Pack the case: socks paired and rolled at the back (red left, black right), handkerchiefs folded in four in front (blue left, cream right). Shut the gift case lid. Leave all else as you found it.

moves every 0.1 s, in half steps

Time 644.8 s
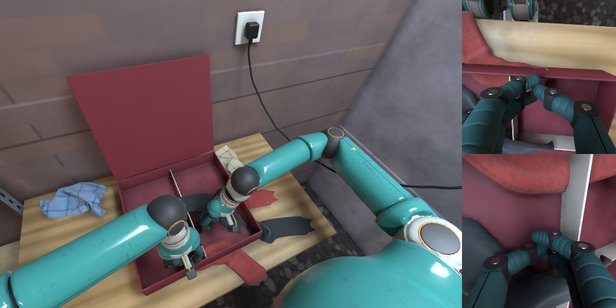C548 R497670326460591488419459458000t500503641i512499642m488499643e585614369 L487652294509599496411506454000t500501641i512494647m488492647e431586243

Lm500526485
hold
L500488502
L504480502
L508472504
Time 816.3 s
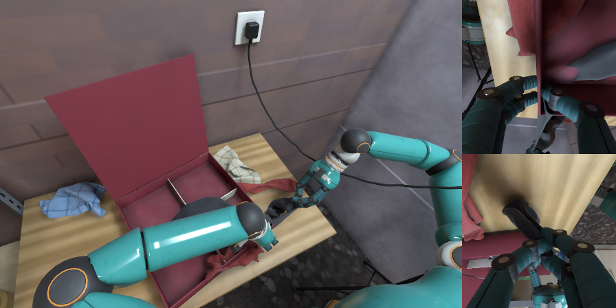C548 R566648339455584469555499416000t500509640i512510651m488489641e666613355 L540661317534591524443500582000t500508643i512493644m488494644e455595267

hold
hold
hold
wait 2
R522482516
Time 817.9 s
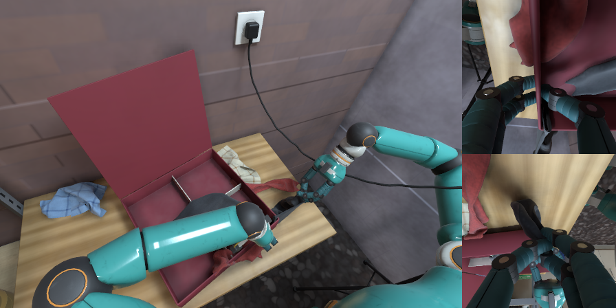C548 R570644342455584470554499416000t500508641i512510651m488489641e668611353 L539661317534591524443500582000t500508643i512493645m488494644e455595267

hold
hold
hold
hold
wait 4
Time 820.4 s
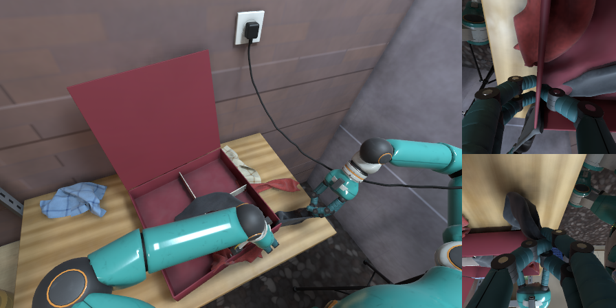C548 R576647331455584470554499416000t500508641i512509651m488489641e676609349 L540661316535591523443501582000t500506642i512492645m488491645e455596267

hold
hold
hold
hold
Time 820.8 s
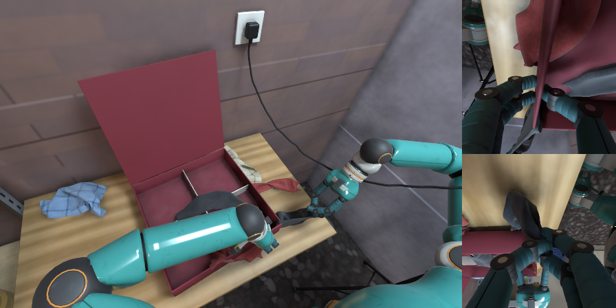C548 R576647331455584470554499416000t500508640i512509651m488489641e676609349 L540661316535591523443501582000t500506642i512492645m488491645e455596267

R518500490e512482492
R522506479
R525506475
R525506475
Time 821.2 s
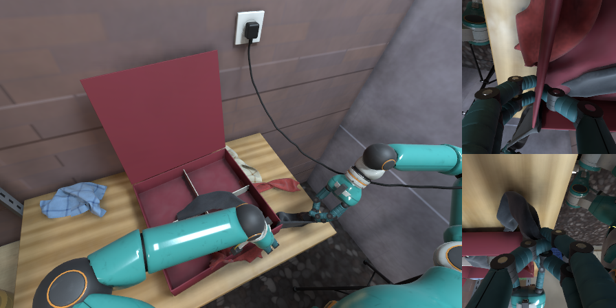C548 R577649327455584471554500416000t500507641i512509651m488488641e678607347 L540661315535591523443501582000t500506642i512491645m488490645e455596267

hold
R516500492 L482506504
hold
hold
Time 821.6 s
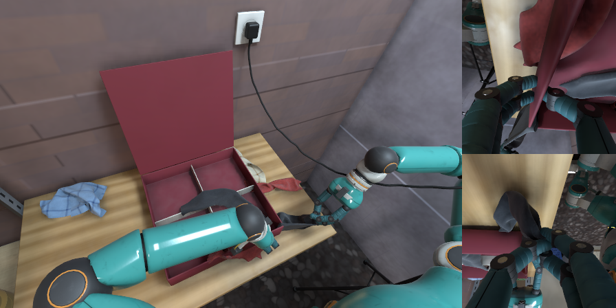C548 R578649326455584470554500416000t500507641i512509651m488488641e679606347 L540662315535591523443501582000t500506642i512492645m488489646e455596267

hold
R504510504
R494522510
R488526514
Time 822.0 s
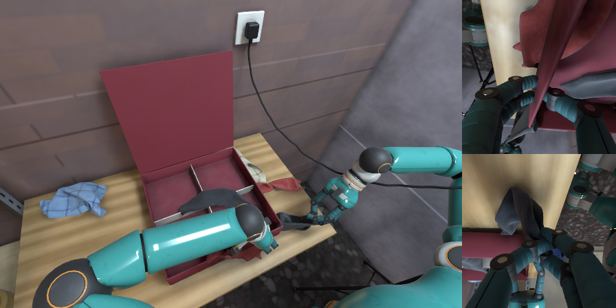C548 R576652327455584470554499416000t500508640i512509651m488489641e677609348 L539662315534591523443501582000t500506642i512492645m488489646e455596266

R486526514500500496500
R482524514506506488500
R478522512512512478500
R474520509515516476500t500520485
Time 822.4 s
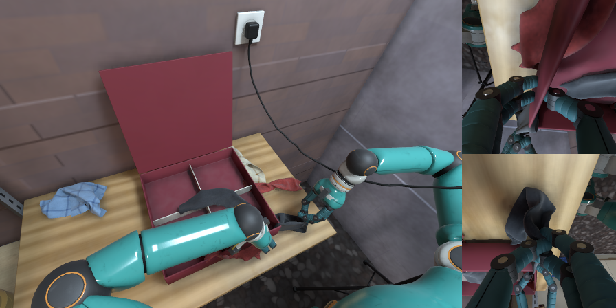C548 R571658331463590478549499413000t500508640i512509651m488489641e669613353 L538662316534591523443501582000t500506642i512493644m488489646e454597266

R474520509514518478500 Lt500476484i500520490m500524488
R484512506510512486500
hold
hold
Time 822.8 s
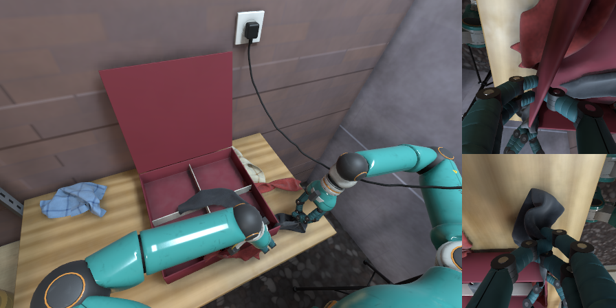C548 R569660332469594485543500410000t500508640i512509651m488489641e659615358 L538662316534591523443501582000t500506643i512493645m488490646e454596266

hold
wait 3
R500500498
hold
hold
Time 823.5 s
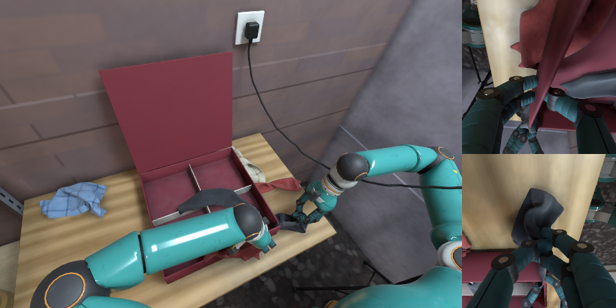C548 R569660332469594485543500410000t500508640i512509651m488489641e659615358 L538662316534591523443501582000t500506643i512493645m488490646e454596266

hold
L498504500
L498510500
L500514500
L500512500t500481488i500515493m500518492
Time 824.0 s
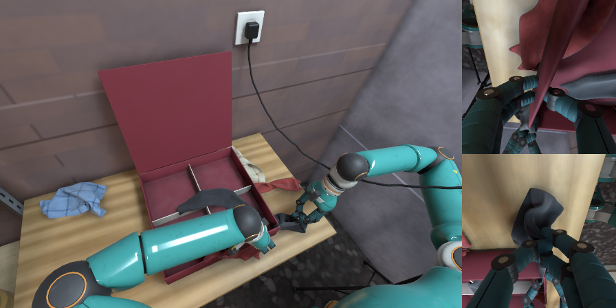C548 R569660332469594485543500410000t500509640i512510651m488489641e659615358 L538664316533591523443500582000t500506643i512493645m488490646e454598266

L498508500t500493497i500505498m500507498
Lt500501500i500499500m500499500
Lt500502500i500498500m500498500
Lt500503500i500497500m500497500
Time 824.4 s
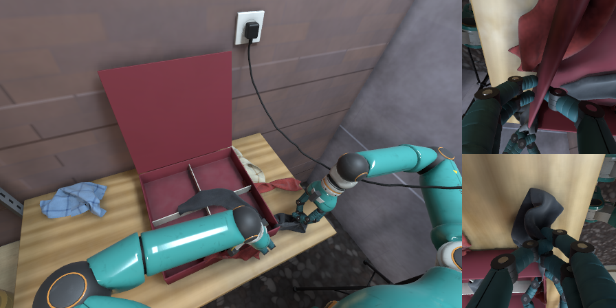C548 R569660331469594485543500410000t500509640i512510651m488489641e659615358 L538665316533591523442500582002t500508643i512491645m488487646e454598266

L500504500t500504500i500496500m500497500
Lt500507501i500493501m500495500
Lt500507502
Lt500506502i500495501m500498500
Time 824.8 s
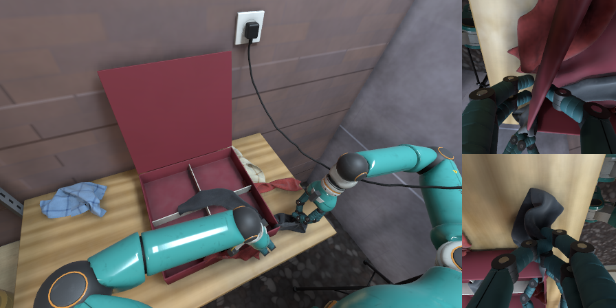C548 R569660332469594485543500410000t500508640i512509651m488489641e659615358 L538665316533591523442500582014t500515644i512485646m488483646e454598266

hold
L502500500500502500500t500502501
L514500506500510500500
L526502513500518500500t500501500
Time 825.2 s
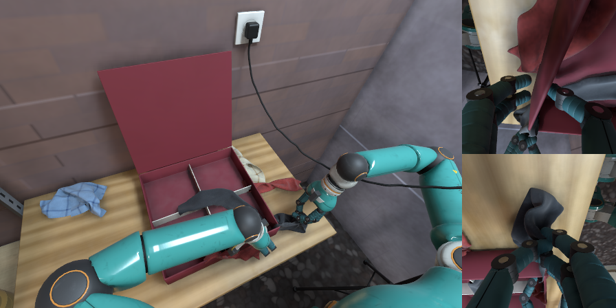C548 R569660331469594485543500410000t500509640i512510651m488489641e659615358 L539665316534591522445500583019t500518645i512483646m488482646e455598267

L532502515500522500500
L530502513500522500500
L520500508500514500500
L508500502
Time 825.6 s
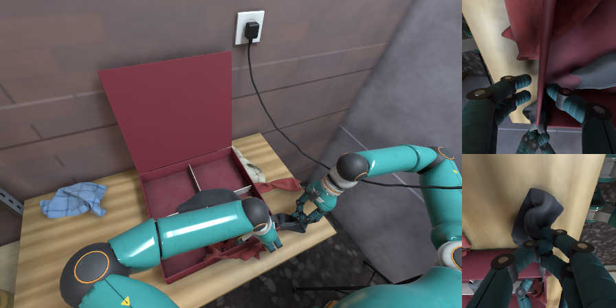C548 R569660332469594485543500410000t500509640i512510651m488489641e659615358 L545666319537592517457501590019t500519645i512482646m488482646e458600274

hold
hold
Ri500464478 L500508500t500496500i500503500m500503500
Rt500512493i500471483m500494496 L500516500t500496499i500502500m500502500
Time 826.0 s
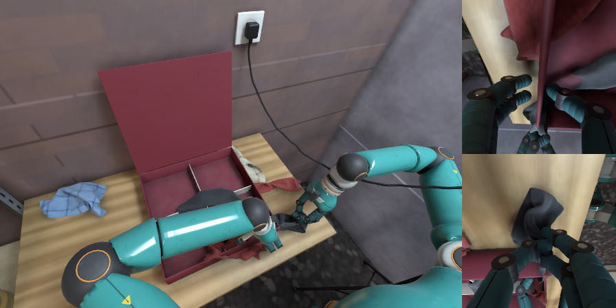C548 R569660331469594485543500410000t500508640i512510651m488489641e659615358 L545667319537591517457500590016t500517645i512484646m488483646e458600274

Rt500496500i500489492m500511503 L500514500t500486495i500510497m500510497
Rt500488505i500493495m500514505 L500508500t500496500i500504500m500504500
R500496500t500478506i500502496m500521505 L500504500i500503501m500503501
R500494502t500480506i500495496m500512505 Lt500506503i500501502m500501502
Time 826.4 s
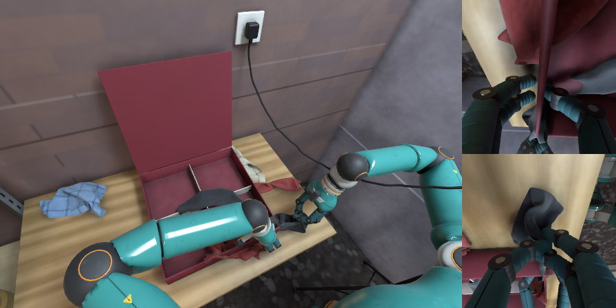C548 R569659332469594485543500410000t500506638i512511648m488494641e659615358 L545668319537591517457500590006t500511644i512488646m488488646e458602274

R500492502t500472507i500503496m500520506 Li500503501m500503501
R498490500t500458507i500512496m500522505 Li500505500m500505500
R486486496t500459502i500521496m500529506 Li500505500m500505500
R476486493t500478501i500517500m500528504 Lt500498500i500502499m500502499
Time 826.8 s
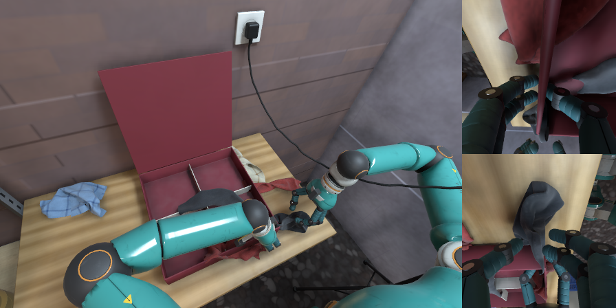C548 R567657331469594485543500410036t500467643i512524644m488515646e657614358 L545668318537591517457500590004t500513645i512492647m488492647e458602274

R482490498t500499501i500508502 Lt500485493i500511494m500511494
R494496500t500506502 Lt500474486i500520489m500520489
Lt500471481i500524486m500524486
Lt500478487i500520490m500520490
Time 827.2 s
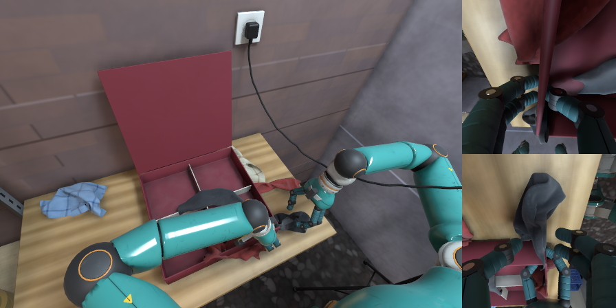C548 R565656331469594485543500410040t500470645i512528646m488527646e654614359 L545669319537591517457500590000t500509643i512494646m488494646e458602274

Lt500482490i500517492m500517492
hold
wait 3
R476520489504500488500t500501500i500499500
R454536479508500480500t500503500i500497500m500497500
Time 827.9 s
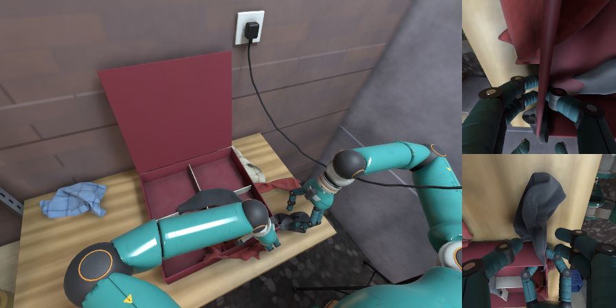C548 R564657330472595486543500410040t500471645i512528646m488527646e650615360 L545668319537592517457500590000t500509644i512494646m488494646e458602274

R460536483508500486500t500501500i500498500m500499500
R482528492t500504499i500496499m500496499
R492526494t500499500i500500501m500501500 L500500500t500479488i500520490m500519490
R490526496t500504499i500497499m500497499 Lt500481490i500517491m500517491
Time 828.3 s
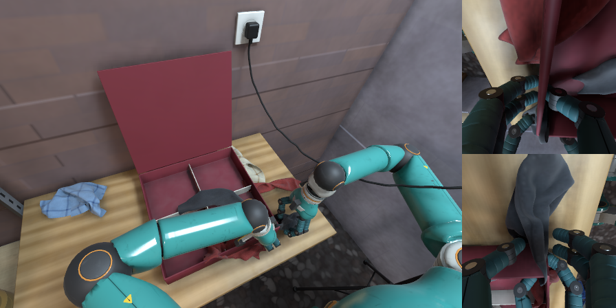C548 R558664328478597490543500410034t500474645i512525646m488525646e639619362 L545668319537591517457501590000t500509644i512494646m488494646e458602274

R492522496t500501501i500499501m500500501
R498518496t500505500i500495499m500496500
R500516496t500501501i500499501m500499501e500502500 Lt500480489i500518491m500518491
R500514496t500508498i500493498m500494498 Lt500481490i500517491m500517491
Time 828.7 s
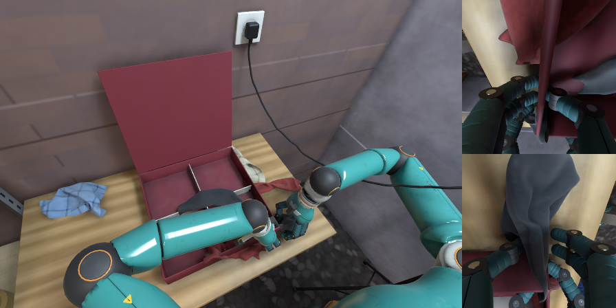C548 R557669327478597490543500410029t500477645i512522646m488523646e638621362 L545669319537591517457501590000t500509644i512494646m488494646e458602274

R500508498t500499500i500501500m500500501
Rt500498501
Ri500503501m500502501
hold
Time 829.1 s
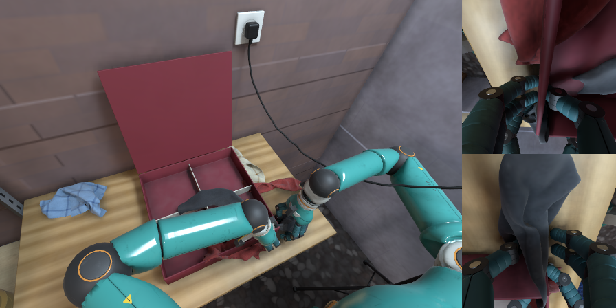C548 R557670326478597490543500410030t500476646i512523646m488523647e638621362 L545668318537591517457501590000t500509644i512494646m488494646e458602274

hold
R500502500t500502500i500499500m500498500
Rt500504499i500498499m500497499
R500502500t500514495i500489497m500489497
Rt500505500i500496500m500495500
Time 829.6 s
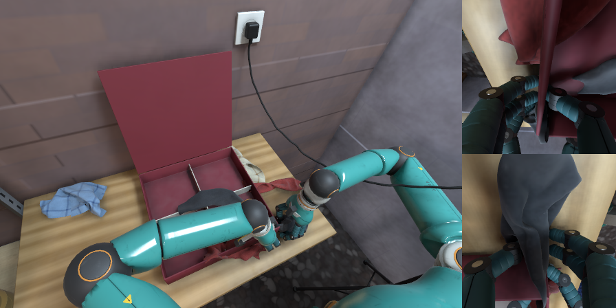C548 R557670326478597490543500410016t500484643i512517645m488517645e638621362 L545668318537591517457501590000t500509644i512494646m488494646e458602274

Rt500502501i500497501m500497501
Rt500500503i500499502m500498502
Rt500503501i500497501m500496501
Rt500504500i500495500m500495500
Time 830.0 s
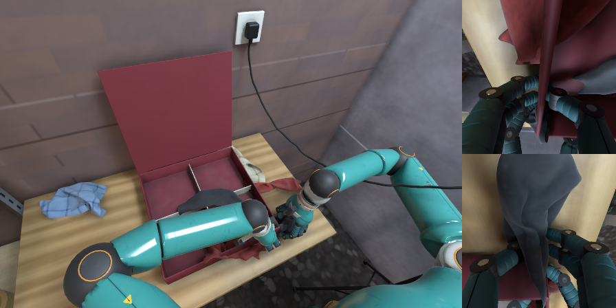C548 R557670326478597490543500410012t500486646i512516647m488514647e638621362 L545668318537591517457501590000t500509644i512494646m488494646e458602274

Rt500505500i500495500m500494500
Rt500505500i500495500m500494500
Rt500505500i500495500m500494500
Rt500505500i500495500m500494500
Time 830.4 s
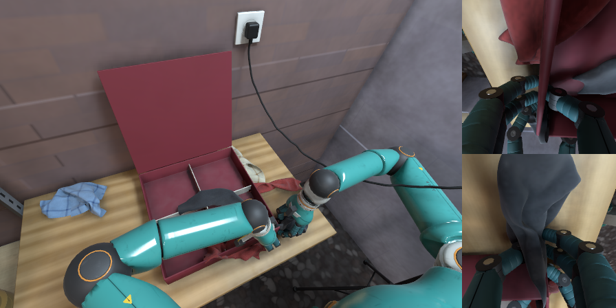C548 R557670326478597490543500410001t500491646i512510647m488508647e638621362 L545668318537591517457501590000t500509644i512494646m488494646e458602274

Rt500505500i500494500m500493499
Rt500506500i500494500m500492499
Rt500507499i500494499
Rt500502499i500493499m500496498
Rt500505497m500493497
Rt500519490i500486493m500483491
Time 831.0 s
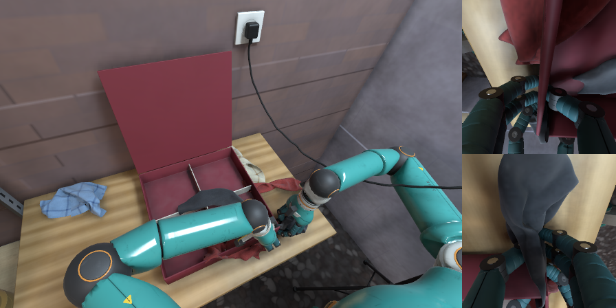C548 R557670326478597490543500410000t500492647i512507648m488506648e638621362 L545668318537591517457501590000t500509644i512494646m488494646e458602274

Rt500530482i500477487m500474486
Rt500537475i500472483m500468481
R498492502
R498476502t500535475
R500476502t500532479i500475486m500471484
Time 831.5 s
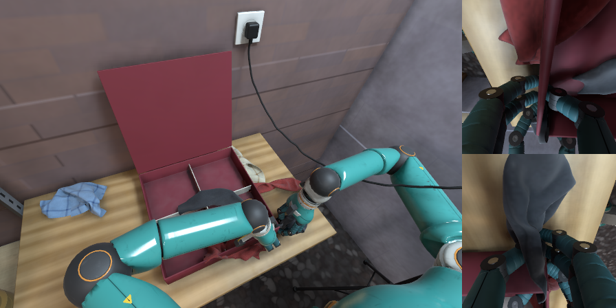C548 R557668327478597490543500410000t500494646i512506647m488506648e638620362 L545668318537591517457501590000t500509644i512494646m488494646e458602274

Rt500527483i500479489m500476487
R500498500t500522488i500484492m500480490
Rt500519490i500486493m500482492
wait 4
R500488500
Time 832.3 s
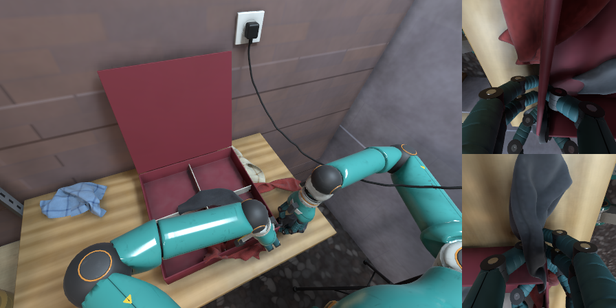C548 R557666327478597490543500410000t500493647i512507648m488506649e638619362 L545668318537591517457501590000t500509644i512494646m488494646e458602274

R500478500
R500482500
hold
Rt500521488i500484492m500480490 Lt500480489i500519490m500518490
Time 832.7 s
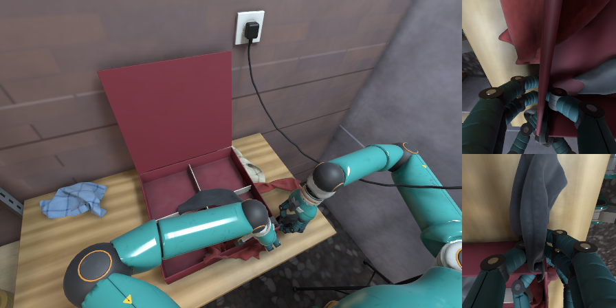C548 R557663327478597490543500410000t500494646i512507647m488506649e638617362 L545668319537591517457500590000t500509644i512494646m488494646e458602274

Rt500524486i500481490m500478488 Lt500477487i500521489m500521489
Rt500527484i500479489m500475487 Lt500474484i500523487m500523487
Rt500530481i500477487m500473485 Lt500473483i500524486m500524486
Rt500531479i500476486m500472484
Rt500532478i500474485m500471483
R500494500t500535475i500472484m500469481
R500484502
R500478502
R500484502
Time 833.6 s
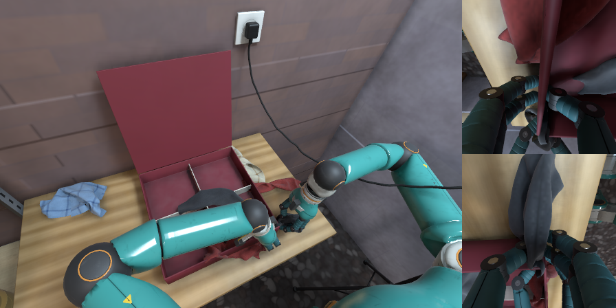C548 R557661326478597490543500410000t500494646i512506647m488506649e638616362 L545668319537591517457500590000t500509644i512494646m488494646e458602274

hold
hold
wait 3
R500484502
R498476502
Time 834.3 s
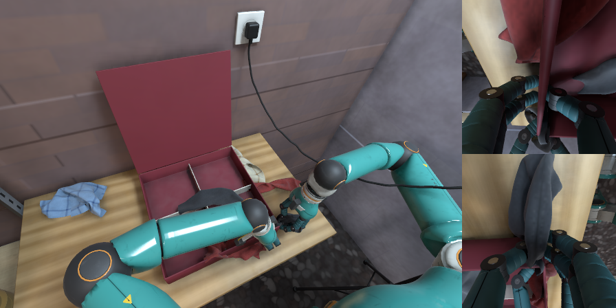C548 R557660326478597489543500410000t500494646i512507647m488506649e637616362 L545668319537591517457500590000t500509644i512494646m488494645e458601274

R498480502
hold
R502488504
hold
hold
Rm500468480
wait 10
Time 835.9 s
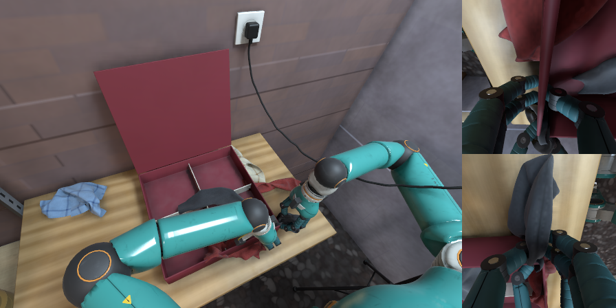C548 R557659326478597489543500410000t500494646i512507647m488506649e637615362 L545667319537591518457500590000t500509643i512494646m488494645e458601274

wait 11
Lt500474484i500525485
hold
hold
R500478502
R500468502
R500472502
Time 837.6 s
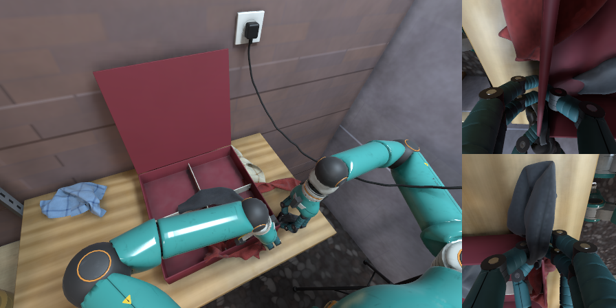C548 R557657326479597489543500410000t500495646i512507647m488506649e636614362 L545667319537591518457500590000t500509643i512494646m488494645e458601274

hold
R500484504
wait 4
R500482504
R500472504
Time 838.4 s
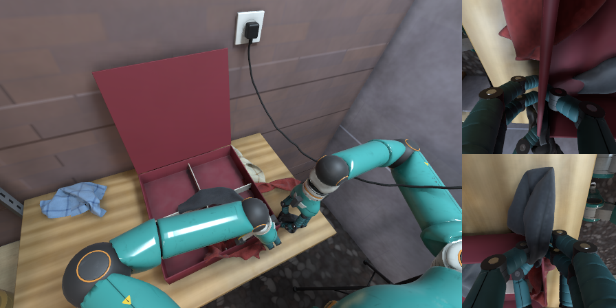C548 R557656326479597489543499410000t500494646i512507647m488505649e636614362 L545667319537591518457500590000t500509643i512494646m488494645e458601274

R500464504
R500468504 Lt500473483i500523487m500523487
hold
hold
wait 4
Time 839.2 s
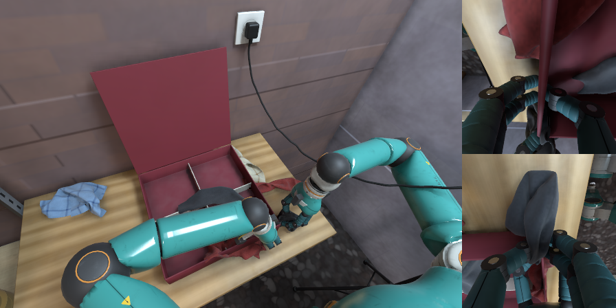C548 R557654326479597489543499410000t500495646i512507647m488505649e636613363 L545666319538591518457499591000t500508643i512494646m488494645e458601274

R500472504
R500464504
R500466504
Rm500471481
